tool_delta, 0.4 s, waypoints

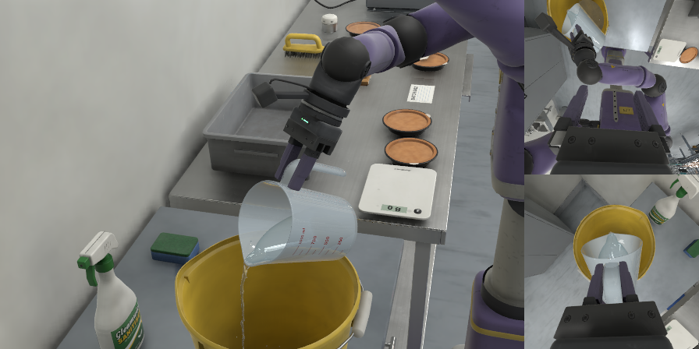R 9 502 772, -47 83 -30, -54 0 84, 22. L 81 240 883, 0 100 0, 29 0 96, 68. Camera 942, -3 54 84, 100 6 0

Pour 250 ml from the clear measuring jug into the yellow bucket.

R500500499500500500478 L500500500
